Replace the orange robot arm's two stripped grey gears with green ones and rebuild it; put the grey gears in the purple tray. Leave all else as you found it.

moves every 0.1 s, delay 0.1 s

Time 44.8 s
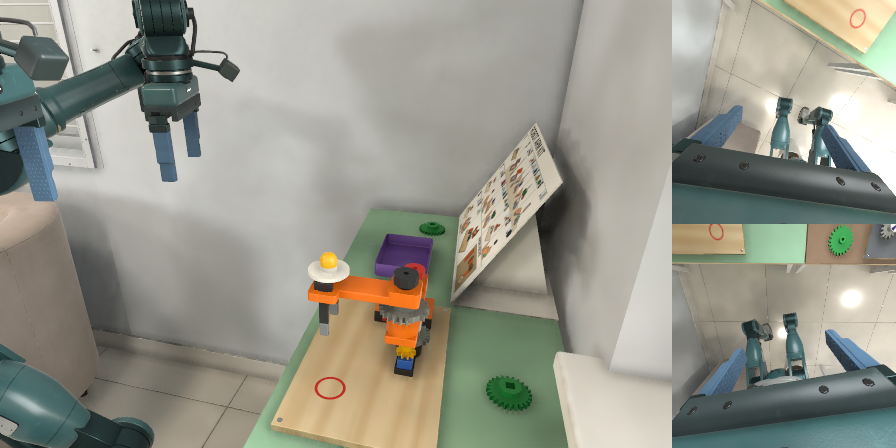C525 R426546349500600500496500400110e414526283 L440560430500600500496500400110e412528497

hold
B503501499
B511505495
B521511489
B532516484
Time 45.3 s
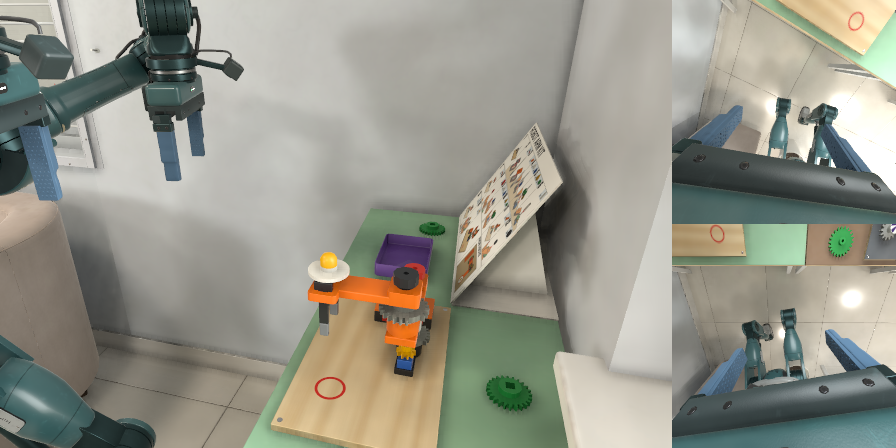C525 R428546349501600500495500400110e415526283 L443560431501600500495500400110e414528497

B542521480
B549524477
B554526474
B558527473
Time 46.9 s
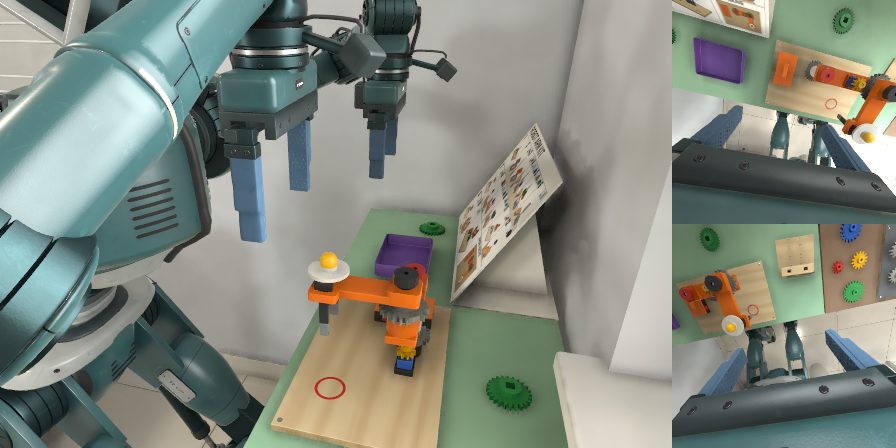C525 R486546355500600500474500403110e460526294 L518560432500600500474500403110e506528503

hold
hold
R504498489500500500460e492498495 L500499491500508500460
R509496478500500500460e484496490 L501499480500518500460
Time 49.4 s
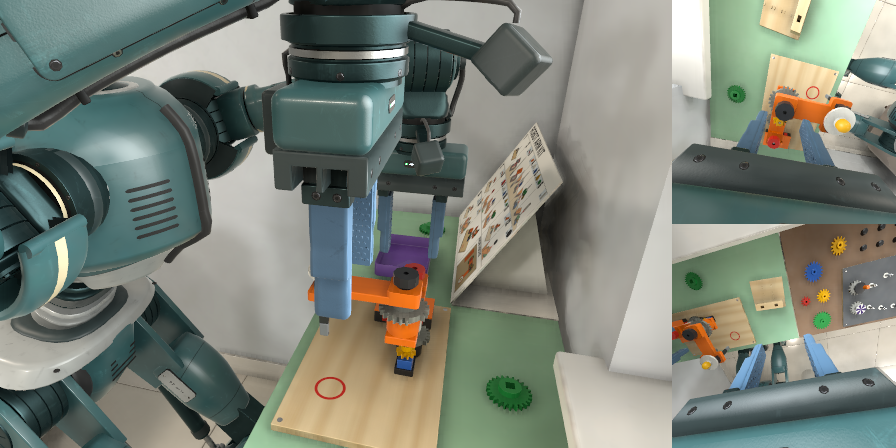C525 R501543317500600500473500404055e440518285 L521570379500600500404500526046e517528453

L500508499500486500500
L500511500500482500500
L500512501500481499500
L499512500500486499500
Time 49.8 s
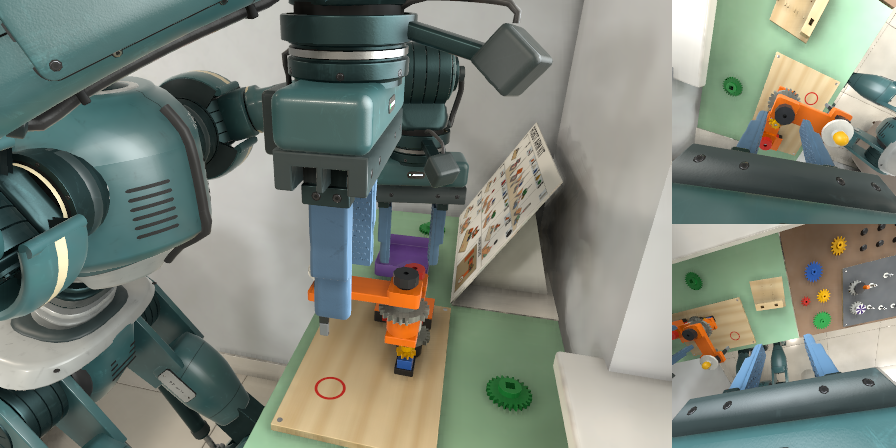C525 R501543317500600500473500404055e440518285 L521573379500600500400500510046e518529454

L499512499500493500500
L500513499
L500513500500500500476
L500509500500500500500
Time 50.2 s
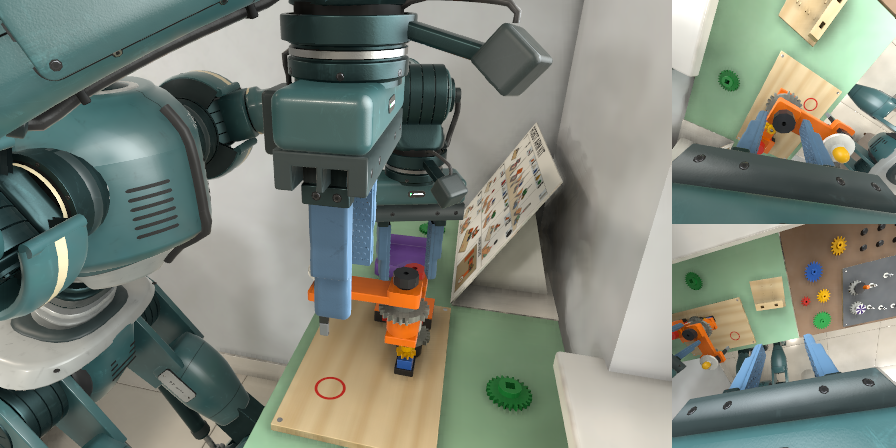C525 R501543317500600500473500404055e440518285 L521579379500600500400500496046e518531454

hold
hold
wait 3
L501499500500500500490
Le499496501
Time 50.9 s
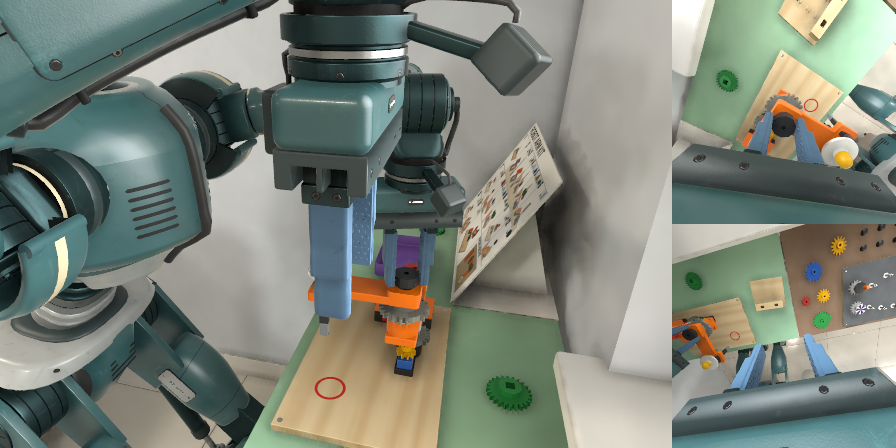C525 R501543317500600500473500404055e440518285 L521581379500600500400500496030e519532454

hold
hold
hold
hold
L500499500500478500500
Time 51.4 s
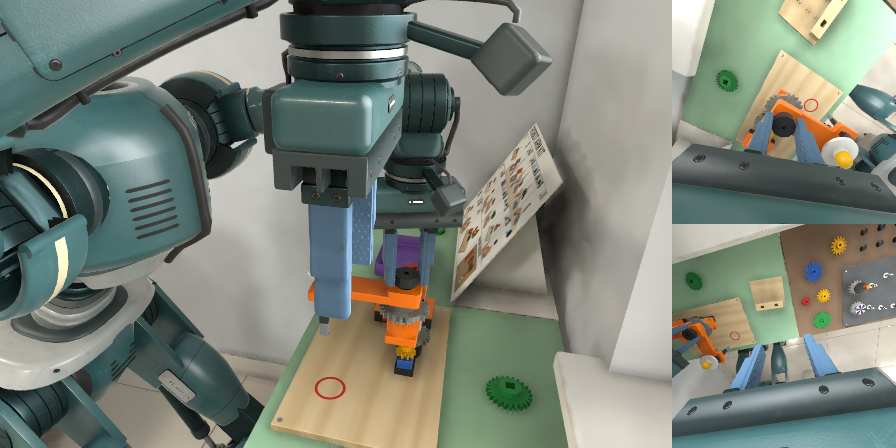C525 R501543317500600500473500404055e440518285 L521581379500600500400500496030e518531454

L500499500500456500500
L500499500500447500500e498491501
L499499500500447500500
L499500500500446500500
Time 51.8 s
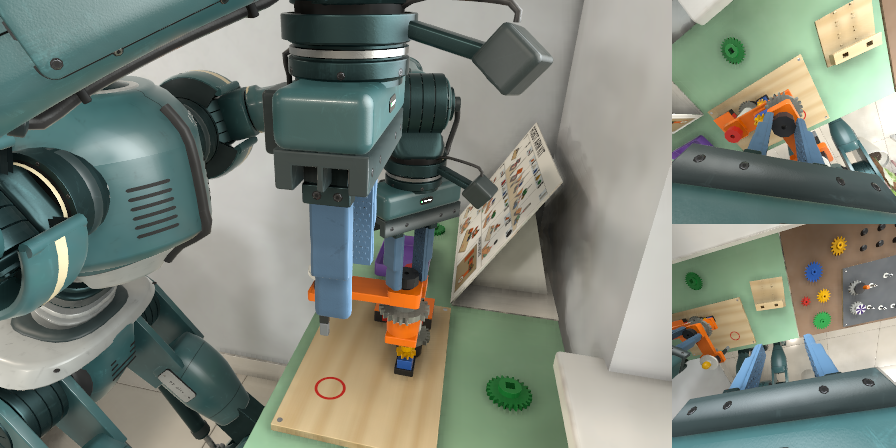C525 R501543317500600500473500404055e440518285 L521581379500600500420500440030e518530454

L499500500500447500500e497492500
L499500500500447500500
L498500500500446500500
L498500500499447500500e497490500
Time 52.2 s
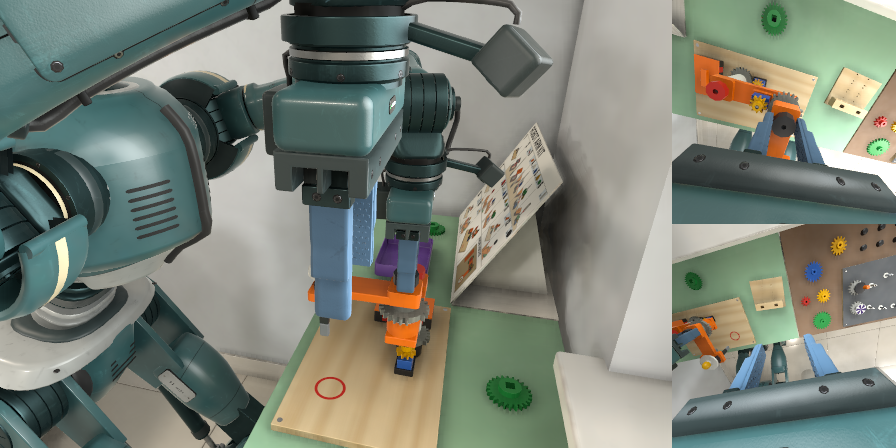C525 R501543317500600500473500404055e440518285 L521581379500600500477500403030e517526454

L498500500499447500500
L499500499500447500500
L499500499500447500500e496490499
L499500499499447500500
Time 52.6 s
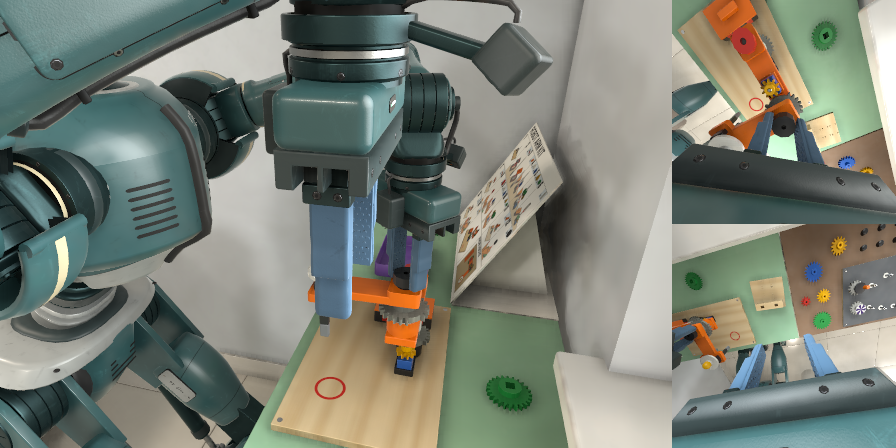C525 R501543318500600500473500404055e440518285 L521581379500600500562500421030e516523454

L499501499499450500500
L500501498500468500500e496492499
L500501498500489500514
L500501498499498500509
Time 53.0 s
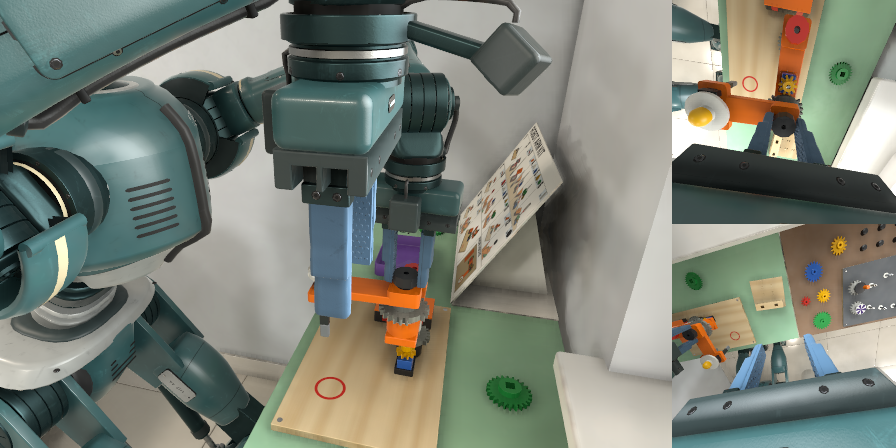C525 R501543318500600500473500404055e440518285 L521581380500600501594500467031e514519454

hold
L500500501
L500500501500504500500
L500500500500523500500
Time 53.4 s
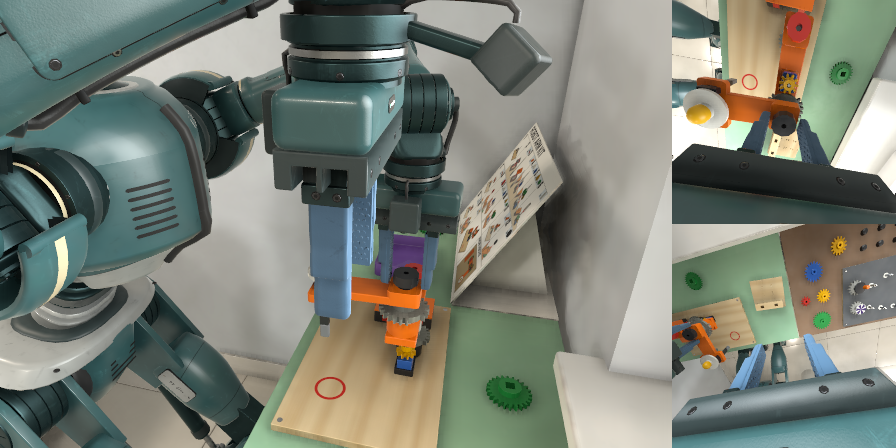C525 R501543317500600500473500404055e440518285 L521581379500600500594500467039e514518454

L500500500501543500500
L500499500500552499500
L499499501500553500500e503507502
L500500501500554500500
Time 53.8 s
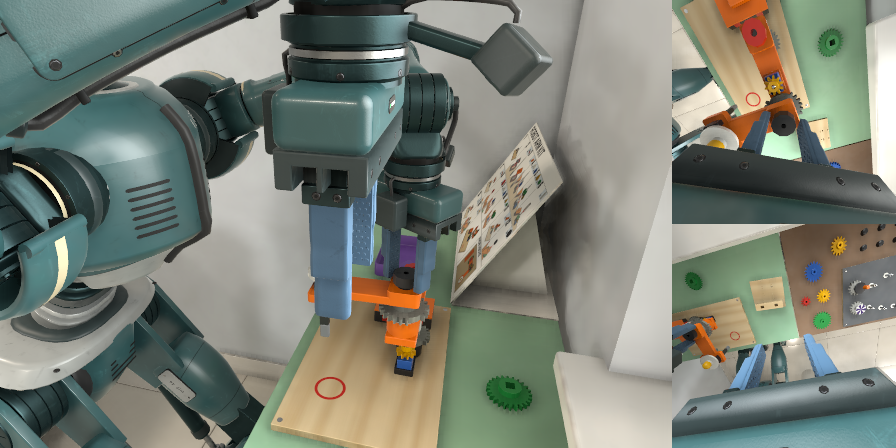C525 R501543317500600500473500404055e440518285 L521581379500600500566500425039e515522454

L500500500500554500500
L500500500500554500500
L500500500500554499500e502506500
L500500500500554499500
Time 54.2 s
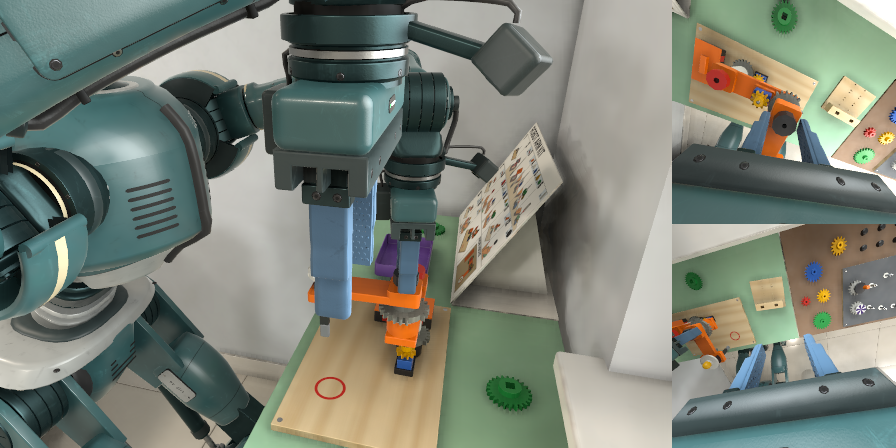C525 R501543317500600500473500404055e440518285 L521581379500600500492500400039e517526455

L500500500501554500500
L500500500501554500500
L500500499500553500500e502507499
L500500500500554500500
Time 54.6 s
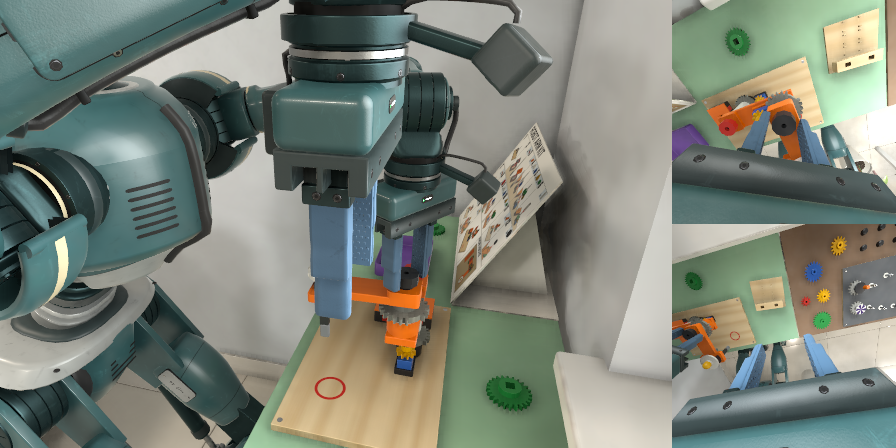C525 R501543317500600500473500404055e440518285 L521581379500600500423500436039e518530455

L500500500500554500500e501504500
L500501500500554500500
L500500500500554499500
L500500500500554499500
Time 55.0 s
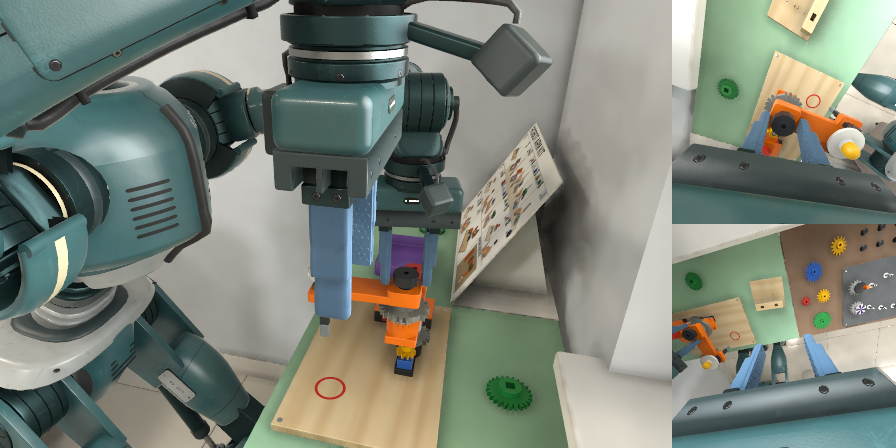C525 R501543317500600500473500404055e440518285 L521581379500600499402500520039e519532454

L499500500500554500500e501504499
L499500500500554500500
L500501500500554500500
L500501500500554500500
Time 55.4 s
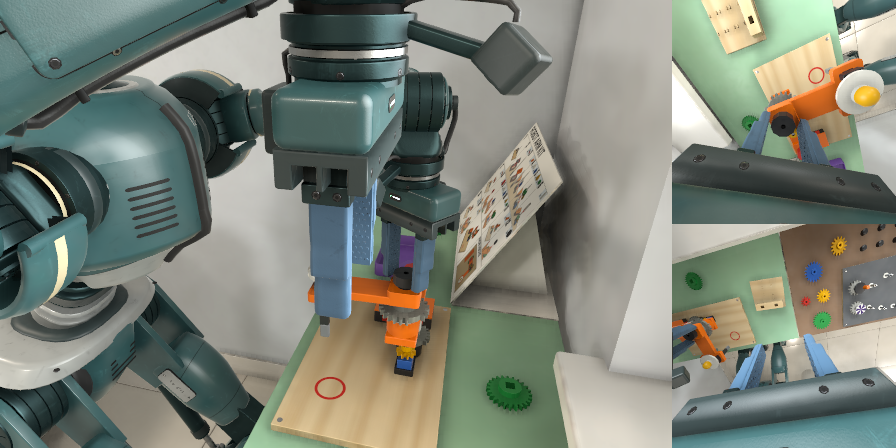C525 R501543317500600500473500404055e440518285 L520581379500600499438501579039e519535454

L500500500500550499500e500501500
L500500500500532499500
hold
hold
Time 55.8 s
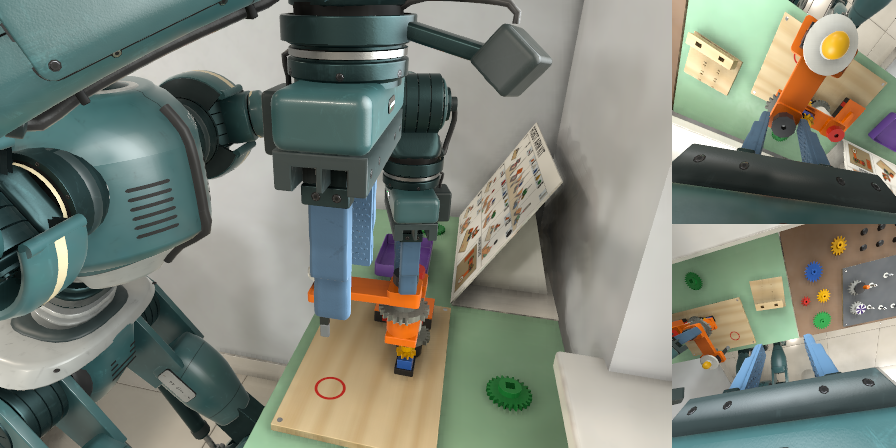C525 R501543317500600500473500404055e440518285 L520581380500600499500501600039e519536454

L500500500500500500483
hold
hold
hold
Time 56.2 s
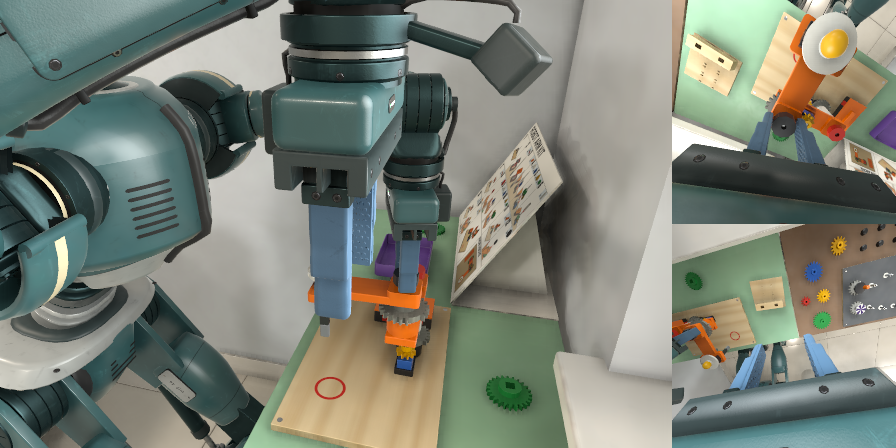C525 R501543317500600500473500404055e440518285 L520581380500600499502501600031e519536454

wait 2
L500500500500478500500
L500500499500455500500
L500499500500447500500
L500499500500447501500e499494500
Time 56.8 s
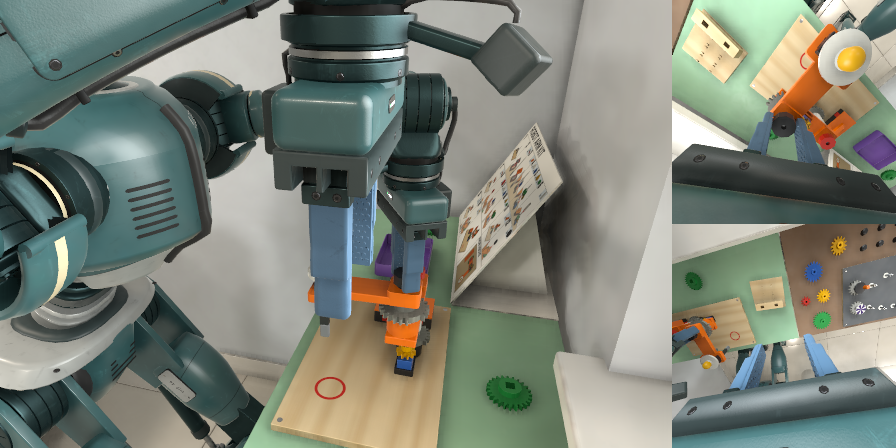C525 R501543317500600500473500404055e440518285 L520581379500600499470501595030e519536454

L500499500500446501500
L501499500500446500500
L501500500500445500500e498492501
L501500501500446500500
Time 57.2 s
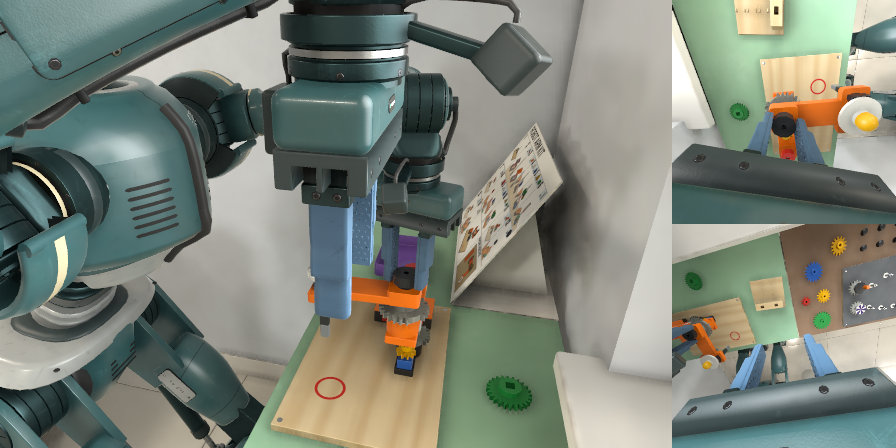C525 R501543317500600500473500404055e440518285 L521581379500600499411501546030e519534454

L500500501500446500500
L500499501500446500500e498492501
L500499501500446500500
L500499501500446500500
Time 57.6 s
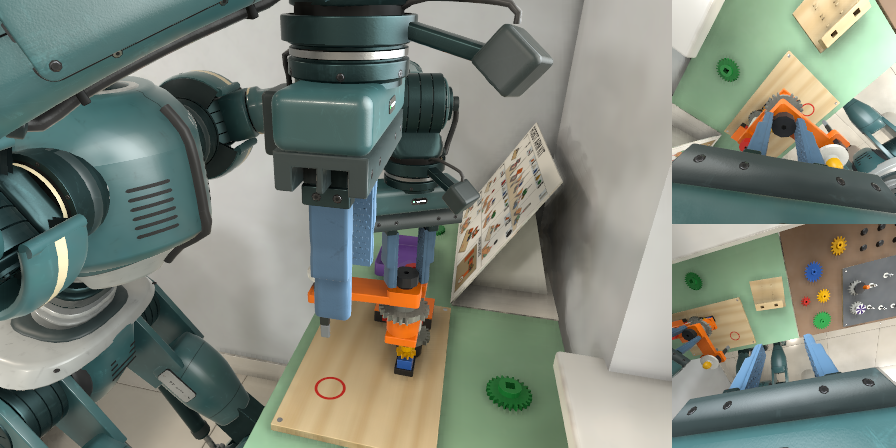C525 R501543317500600500473500404055e440518285 L521581379501600500403501477030e518531454

L499499501499446500500e498491502
L499499501499446500500
L499499501500446501500
L499499501500446501500e497491500
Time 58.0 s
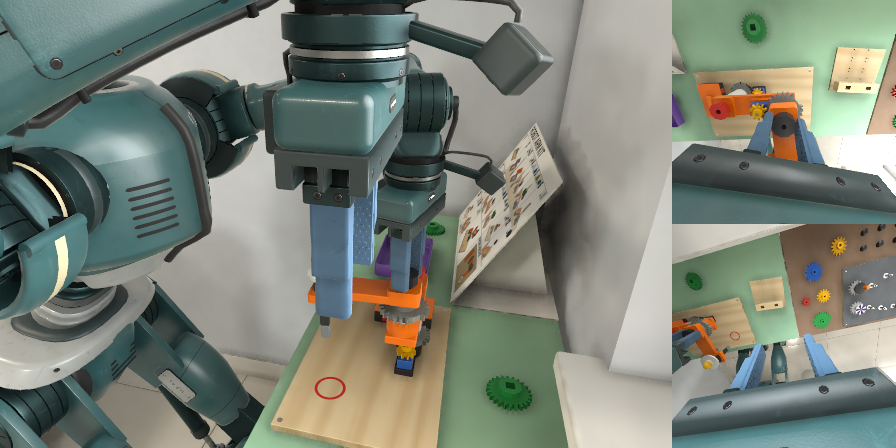C525 R501543317500600500473500404055e440518285 L521581379501600500457500410030e517527455

L499499500499447500500
L498499500499446500500
L498499499499446500500e496489499
L498499499499446500500
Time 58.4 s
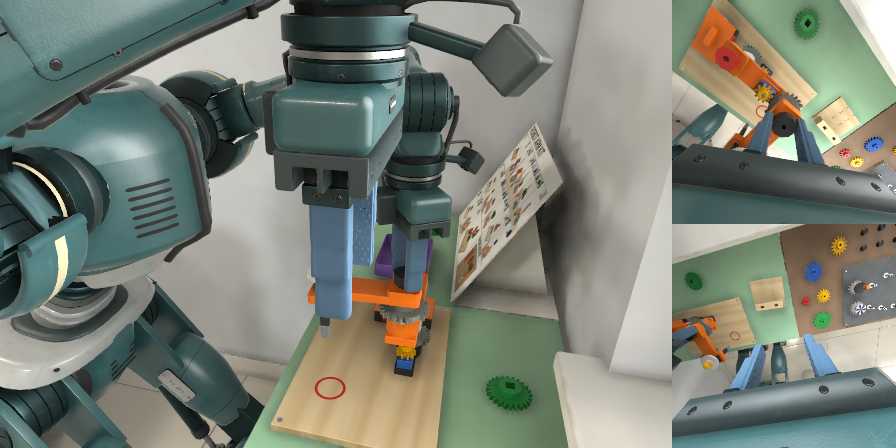C525 R501543317500600500473500404055e440518285 L521581379501600500535500406030e516524454

L498499499499446500500
L498499499499450500500e495489499
L498499499499468500500
L498499499499488500514
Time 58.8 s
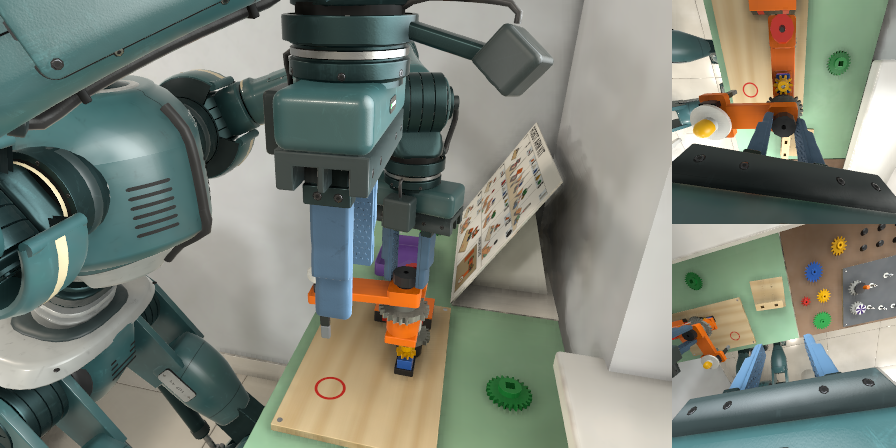C525 R501543317500600500473500404055e440518285 L521581380500600501587500450030e514519454

L498499499499499500508
L500500499
R500500500 L501500500500500500500
L500500500500503500500
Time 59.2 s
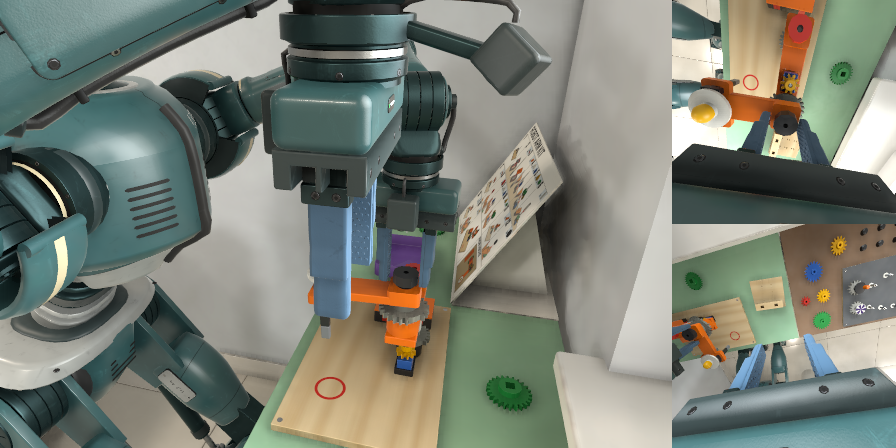C525 R501543317500600500473500404055e440518285 L521581379500600500594500467038e514518454

L500500500500522500500
L501500500500543500500
L501501500500552500500e504509500
L500501500500553500500
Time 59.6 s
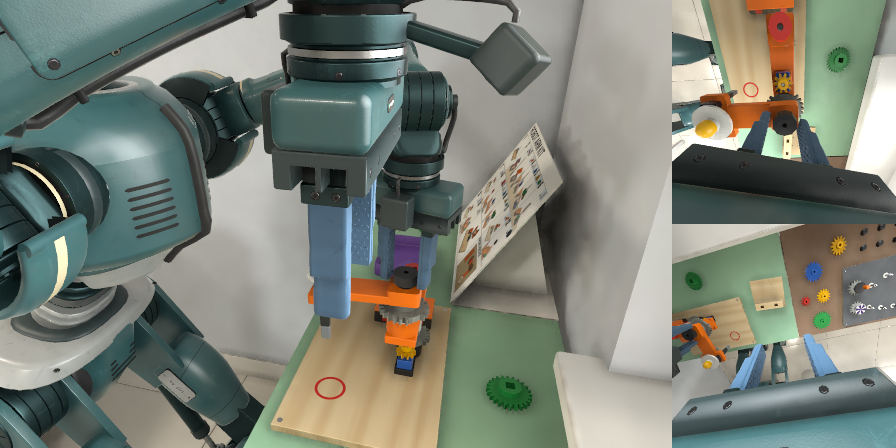C525 R500543317500600500473500404055e440518285 L521580379500600500579500439038e515521454

L500500500500554500500
L500500500500555500500
L500499499500554499500e502507499
L500499500500554499500
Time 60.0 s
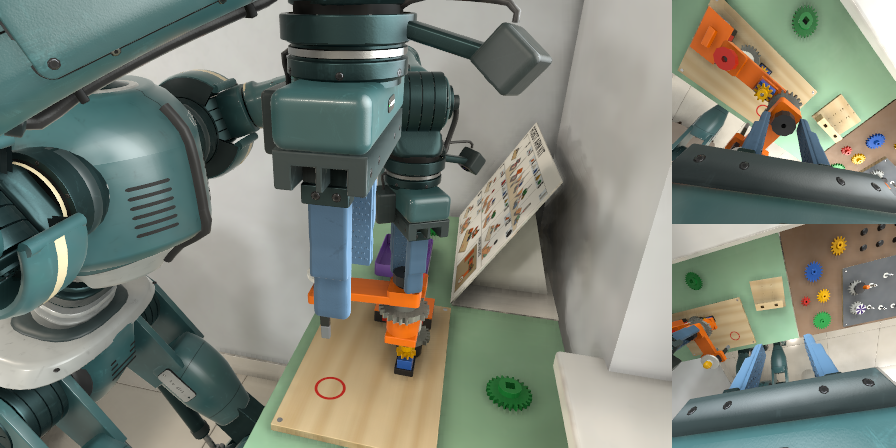C525 R501543317500600500473500404055e440518285 L521581379500600500522500403038e517525455

L500500500501554500500
L501501500501554500500e502507499
L500501500500554500500
L499500500500554500500
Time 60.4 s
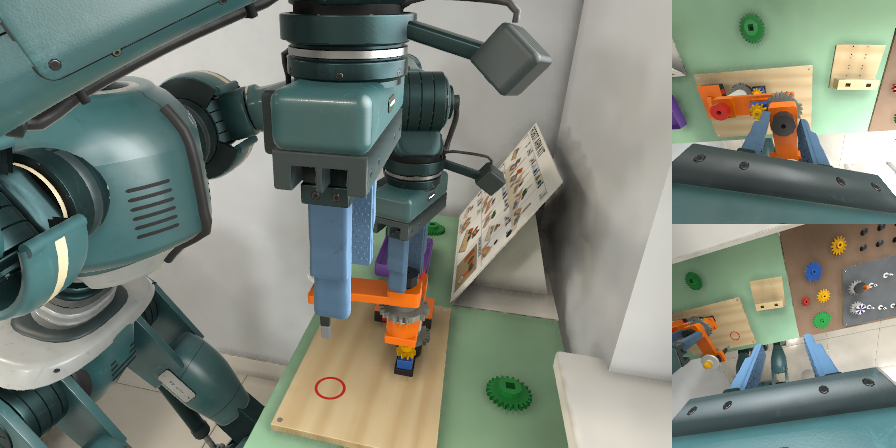C525 R501543317500600500473500404055e440518285 L521581379500600500445500416038e518529454

L500500500500554500500e502507500
L500499500500554500500
L500500500500554500500
L500500500500554499500e501505499
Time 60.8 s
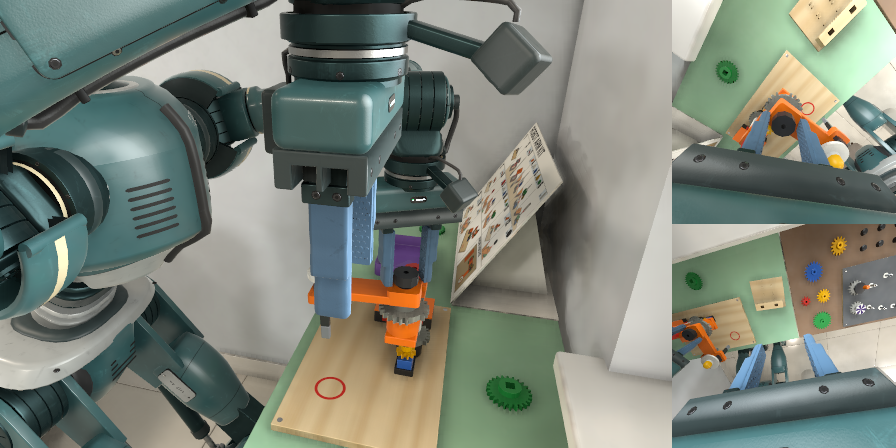C525 R501543317500600500473500404055e440518285 L520580379500600499400500491038e519532454

L500501500500554499500
L500500500500554500500
L500500500500554500500e501505499
L500500500500553500500
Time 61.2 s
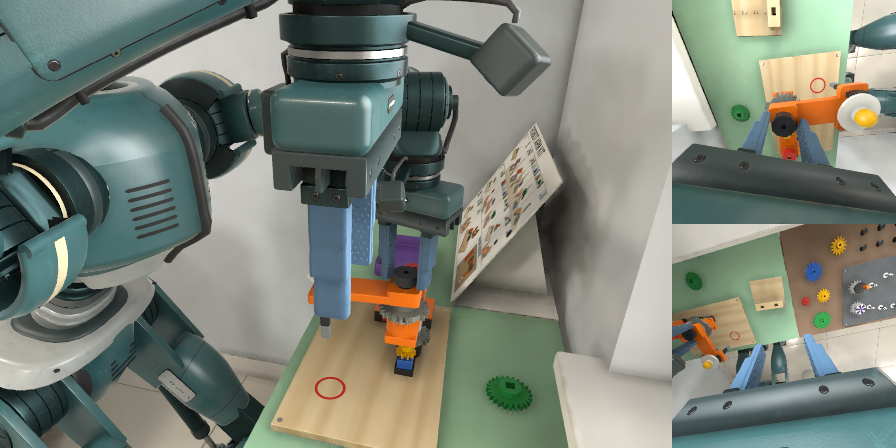C525 R500543317500600500473500404055e440518285 L521580379500600499424500565038e519535454

L500500500500553499500
L500501500500550499500e501504499
L500501500500532500500
L500500500500512500500
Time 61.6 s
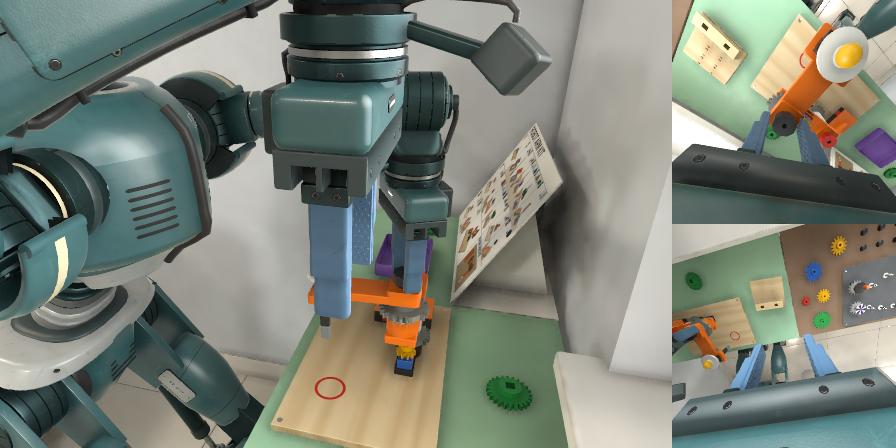C525 R501543317500600500473500404055e440518285 L521581379500600499491501600038e520537454

L500500500
L500500500500500500483
L500500500
hold
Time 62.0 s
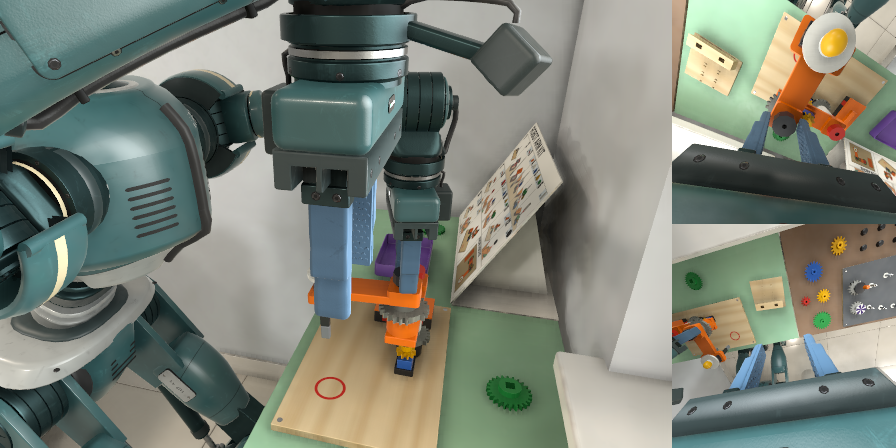C525 R501543317500600500473500404055e440518285 L521581379500600499502501600033e520537454

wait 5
L499500499
hold
hold
L499500499500478500500
L499500499500456500500
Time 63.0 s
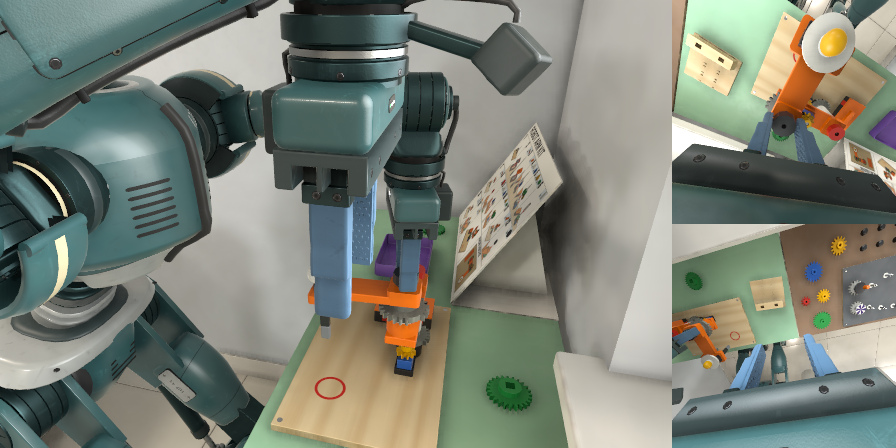C525 R501543317500600500473500404055e440518285 L521581380500600500502500600030e520537454

L499500500500446500500e499494501
L499500500500445500500
L499500500500445500500e498491501
L500500499500446500500
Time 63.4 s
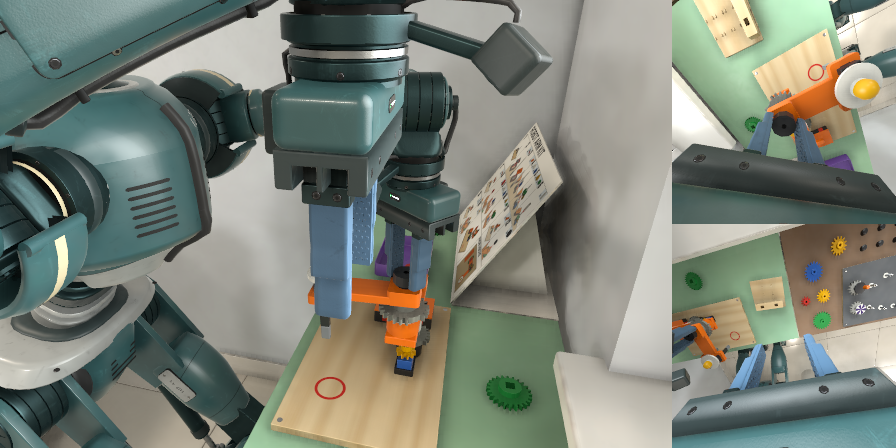C525 R501543317500600500473500404055e439518285 L521581379500600500436501577030e519535454

L499500499500446500500
L499499499499447500500
L499500499499447500500e498491501
L500500499499446500500
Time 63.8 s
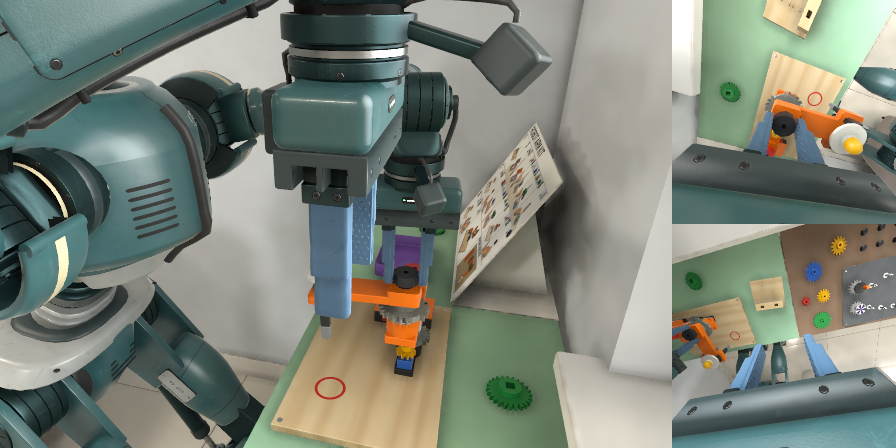C525 R501543317500600500473500404055e440518285 L521581379501600500401501517030e519533454

L499499499499446500500
L499499499499445500500
L499500499499446501500e498492501
L499500499499446500500
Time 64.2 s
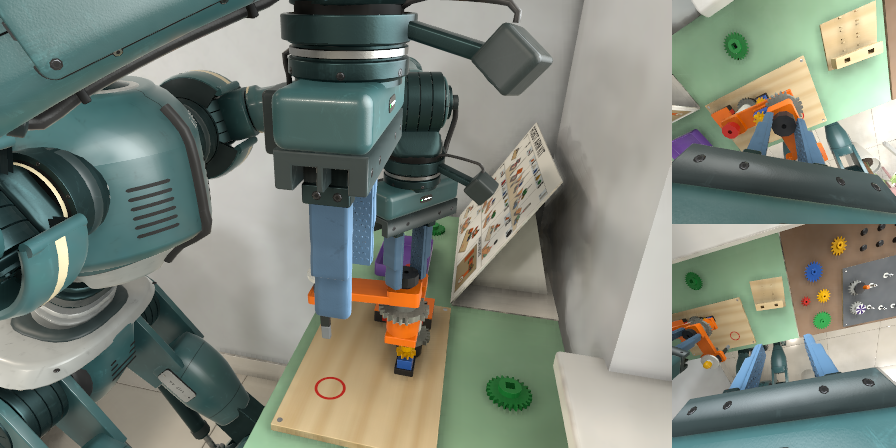C525 R501543317500600500473500404055e440518285 L521581379501600500419501441030e518530454

L499500499499446500500
L499499499499446501500e497491501
L499499499499446501500
L499499499499447500500
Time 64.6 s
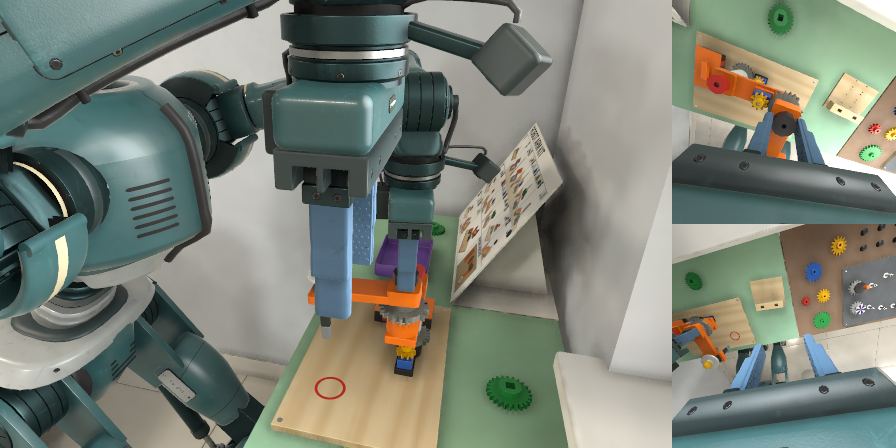C525 R501543317500600500473500404055e440518285 L521581379501600500496500400030e517526454

L499499499499446500500e496490500
L499500499499446500500
L499500499499446500500
L499500499499450500500e496489499
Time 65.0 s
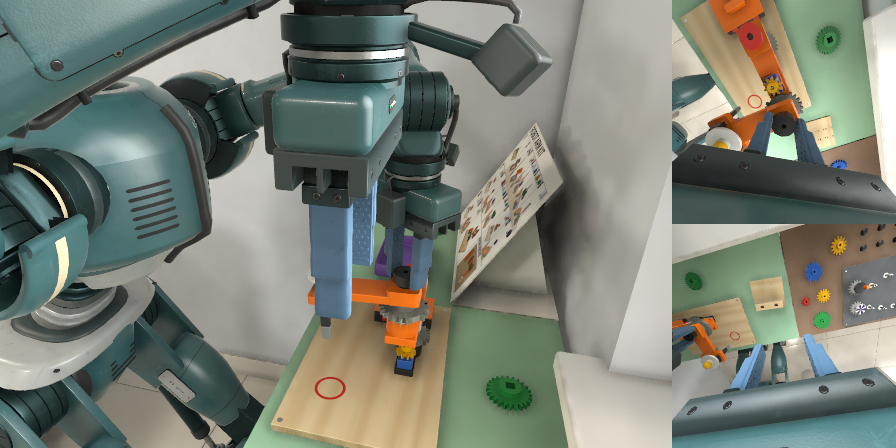C525 R501543317500600500473500404055e440518285 L521581379500600501561500421030e515522454

L499500499499468500500
L499500499499488500514
L499500499500498500508
hold
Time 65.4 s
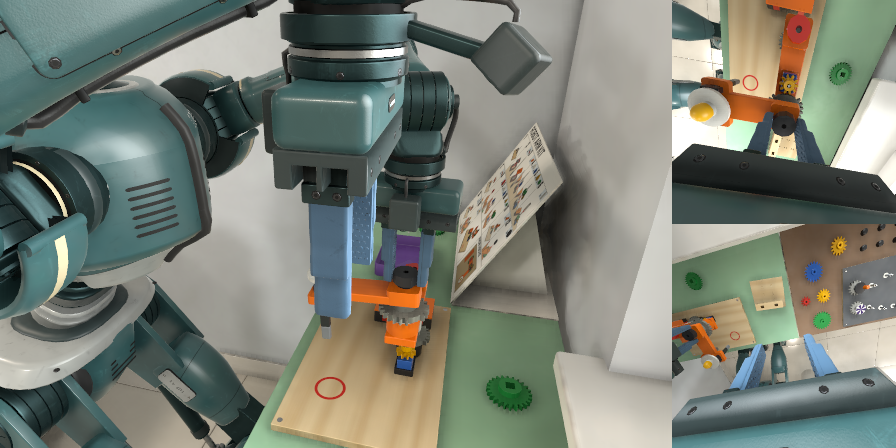C525 R501543317500600500473500404055e440518285 L521581379500600500595500468032e514519454

hold
L501500500499504500500
L501500500499522500500
L501500500500541500500
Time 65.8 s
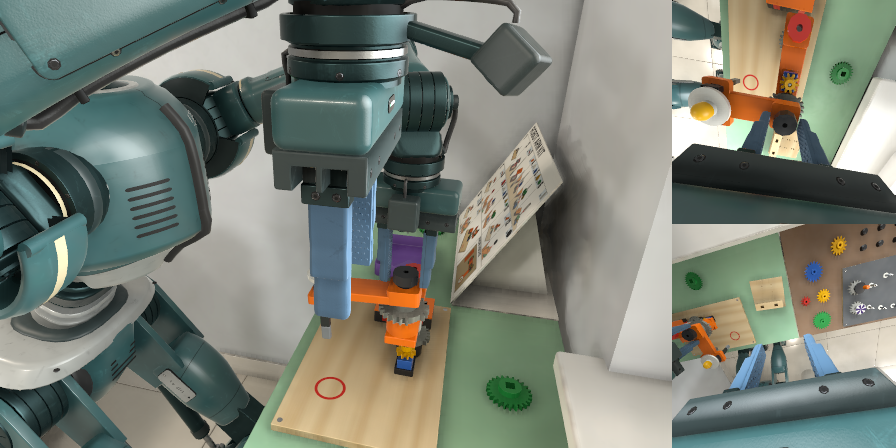C525 R501543317500600500473500404055e440518285 L521580379500600500594500466038e514519454

L500500501501550500500e503508501
L500500500500552499500
L500500500500552500500
L500500500500552500500
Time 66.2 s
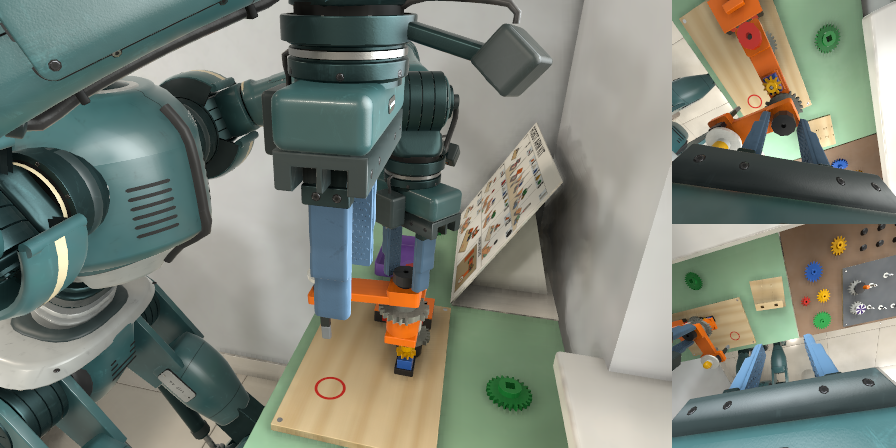C525 R501543317500600500473500404055e440518285 L521580379500600500552500414038e516523454

L500500500500552500500e502506500
L500500500500552500500
L500500500500552500500
L500500500500552500500
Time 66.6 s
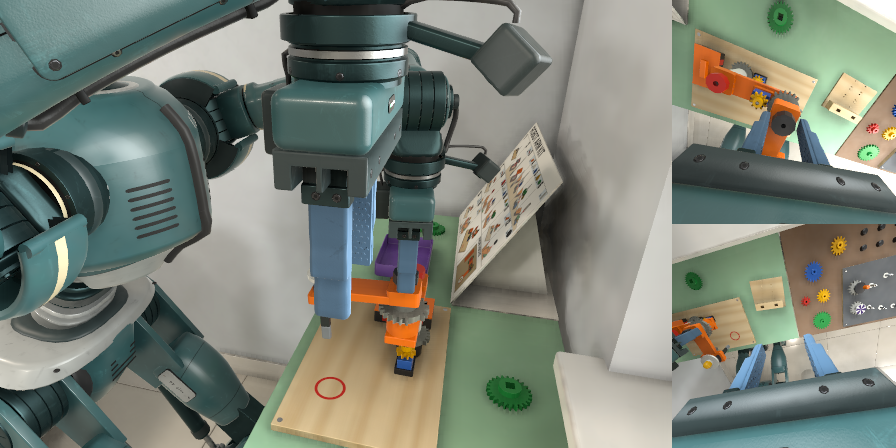C525 R500543317500600500473500404055e440518285 L521580379500600500477500403038e517526454

L500500500500552499500e502506499
L500500500500552499500
L500500500500552500500
L500500500501552500500e501506499
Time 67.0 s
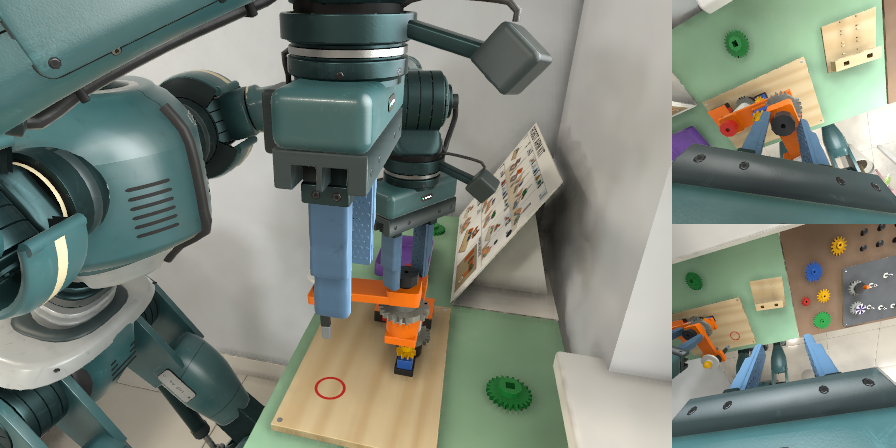C525 R501543317500600500473500404055e440518285 L521580379501600499416500446038e518530455

L500500501501552499500
L500500500500552499500
L500500500500553500500e501504500
L500500500500553500500
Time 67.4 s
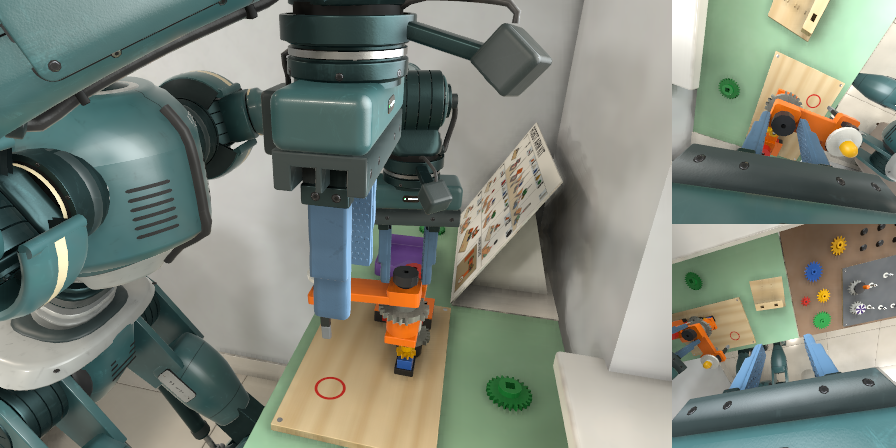C525 R500543317500600500473500404055e440518285 L520580379501600500401501510038e519533454

L500499500500552500500
L500500500500552500500
L500500500500552500500e501504499
L500500500500552500500
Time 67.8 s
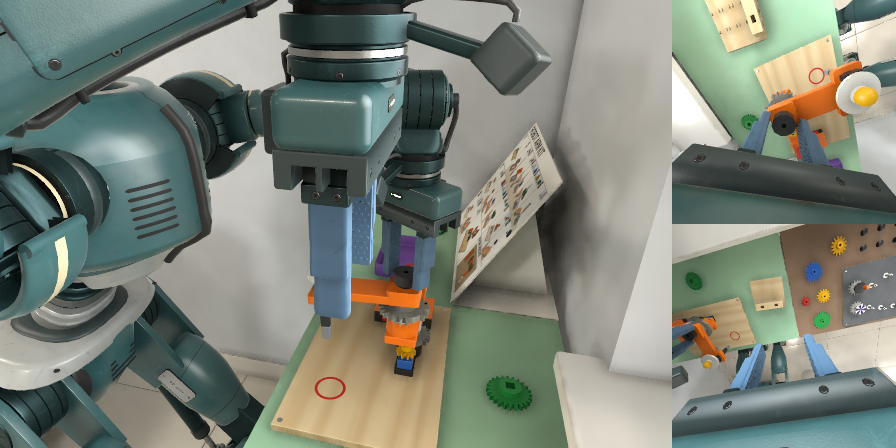C525 R501543317500600500473500404055e440518285 L521580379500600499444501583038e519536454

L500501500500552499500
L500501500500552499500e500503499
L499500500500552500500
L500499500500549500500
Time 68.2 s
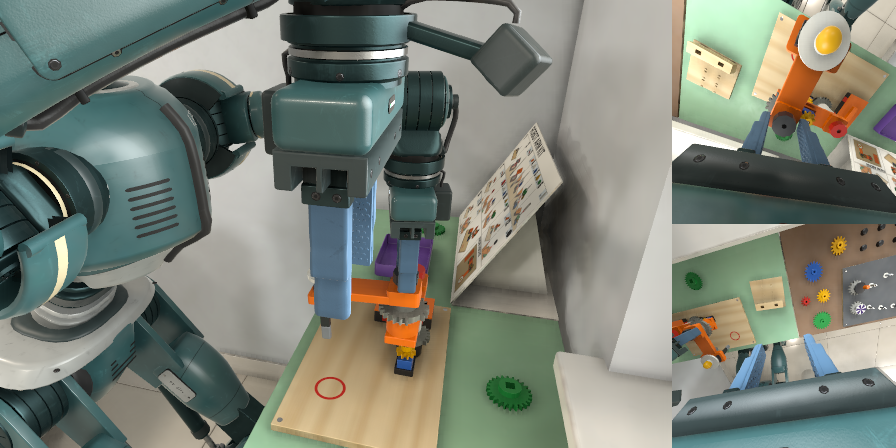C525 R501543317500600500473500404055e440518285 L521580380500600499518501598038e520537454

L500500500500531500500
hold
hold
L500500500500500500483
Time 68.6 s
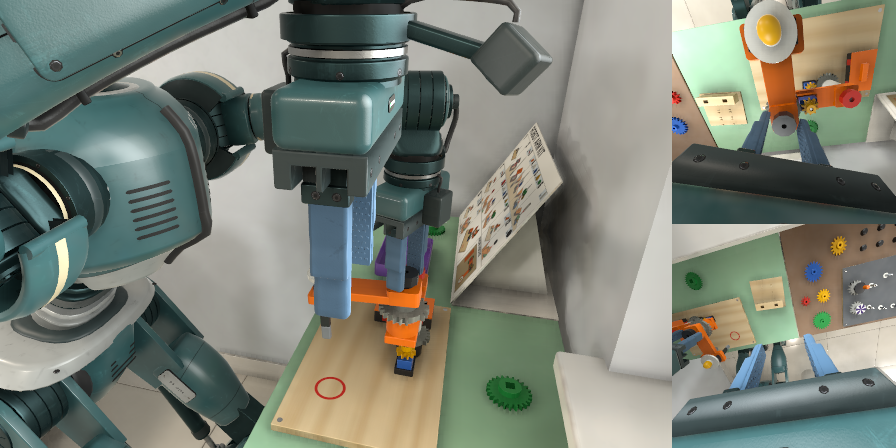C525 R501543317500600500473500404055e440518285 L521580380500600500560501580038e520539454

hold
hold
hold
hold
